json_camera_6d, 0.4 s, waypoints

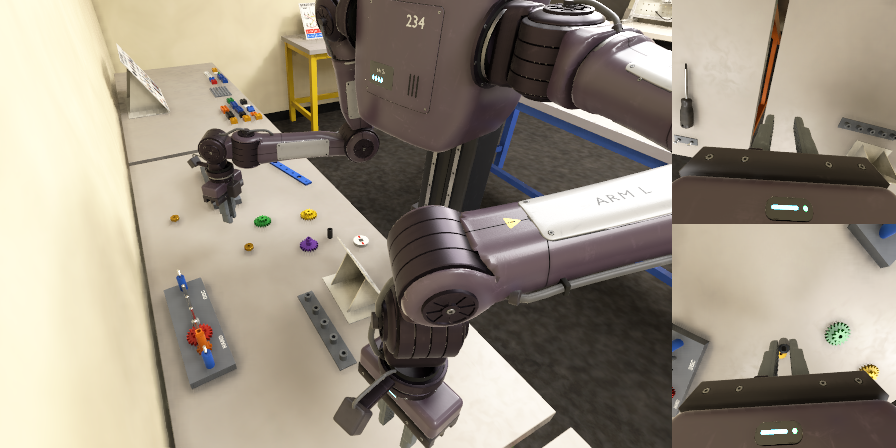R -293 -23 1034, -1 80 61, 38 -56 74, 15. L 77 255 474, -1 80 60, -60 -48 63, 28. Base. Camera 699, 0 -80 -60
{"right": {"position": [-0.293, -0.023, 1.034], "rotation": [-0.924, -0.235, 0.301, 0.381, -0.558, 0.737], "gripper": 0.015}, "left": {"position": [0.077, 0.255, 0.474], "rotation": [-0.796, 0.358, -0.487, -0.605, -0.481, 0.635], "gripper": 0.028}, "base": [0.000, 0.000, 0.000]}

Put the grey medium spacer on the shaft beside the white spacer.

{"right": {"position": [-0.311, 0.048, 0.908], "rotation": [-0.954, -0.182, 0.238, 0.299, -0.573, 0.763], "gripper": 0.000}, "left": {"position": [0.078, 0.255, 0.474], "rotation": [-0.796, 0.358, -0.487, -0.605, -0.480, 0.635], "gripper": 0.028}, "base": [0.000, 0.000, 0.000]}
